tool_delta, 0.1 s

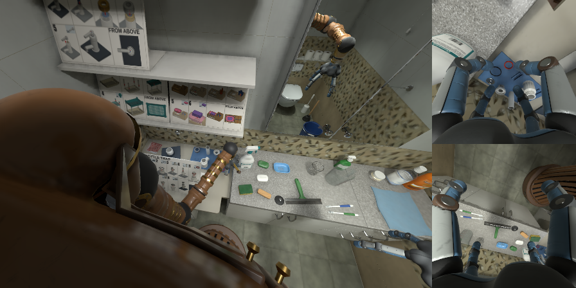R 615 645 -48, 0 100 0, -84 0 54, 195, tips 0 -110 179, 109 0 179, 0 109 179, -109 0 179. L 86 950 495, 2 99 16, -23 16 -96, 71, tips 0 46 179, 45 0 178, 0 -45 178, -46 0 178. Base. Head 33 54. Camera 1123, 0 81 59, 100 0 0

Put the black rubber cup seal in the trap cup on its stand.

R500500500 L489464543493501532501t500500500i500500500m500500500r500500500
